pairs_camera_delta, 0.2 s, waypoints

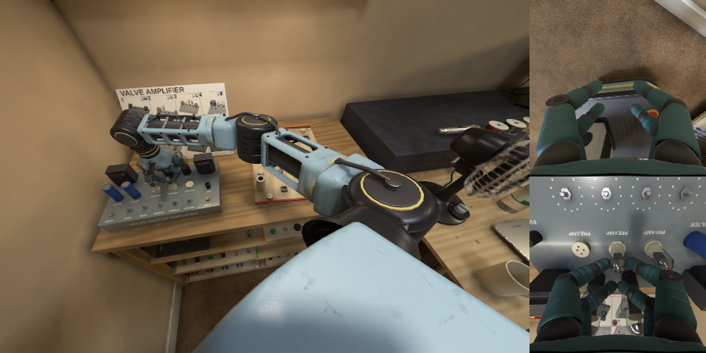R -335 -6 618, -6 50 86, -98 13 -15, 19, tips 18 -17 129, 19 18 130, -19 6 129, -19 -9 129. L -216 865 554, 7 69 72, -60 -55 58, 40, tips 19 28 131, 19 -28 131, -19 -28 131, -19 27 131. Base. Head -47 50. Camera 1398, 0 -64 -77

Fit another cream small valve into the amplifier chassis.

R: position x=+0 y=-1 z=-1 rotation rx=+0.3 ry=+0.0 rz=+0.1 grip=+12 thumb thumb_x=+0 thumb_y=-8 thumb_z=+1 index index_x=+0 index_y=+6 index_z=+0 middle middle_x=+0 middle_y=+14 middle_z=+2 ring ring_x=+0 ring_y=-12 ring_z=+2 | L: position x=+0 y=+0 z=+0 grip=-1 thumb thumb_x=+0 thumb_y=+0 thumb_z=+0 index index_x=+0 index_y=+0 index_z=+0 middle middle_x=+0 middle_y=-1 middle_z=+0 ring ring_x=+0 ring_y=+1 ring_z=+0 | base forward=+0 left=+0 turn_left=+0.0
